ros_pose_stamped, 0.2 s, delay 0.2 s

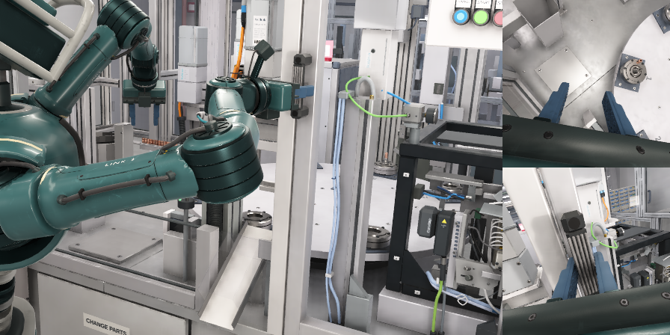R 573 23 559, 87 49 1, 49 -87 0, 24. L 341 586 400, 5 46 -89, 99 -11 0, 50. Camera 139 -1038 696, 29 92 -25, 95 -29 4
right_pose: {position: {x: 0.5727, y: 0.0227, z: 0.5586}, orientation: {x: -0.681, y: -0.175, z: -0.688, w: 0.180}}
right_gripper: {position: 0.0243}
left_pose: {position: {x: 0.3408, y: 0.5861, z: 0.4001}, orientation: {x: -0.724, y: -0.647, z: -0.180, w: 0.158}}
left_gripper: {position: 0.0499}

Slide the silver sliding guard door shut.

right_pose: {position: {x: 0.5702, y: 0.0220, z: 0.5589}, orientation: {x: -0.680, y: -0.176, z: -0.685, w: 0.190}}
right_gripper: {position: 0.0699}
left_pose: {position: {x: 0.3391, y: 0.5883, z: 0.3994}, orientation: {x: -0.724, y: -0.648, z: -0.179, w: 0.157}}
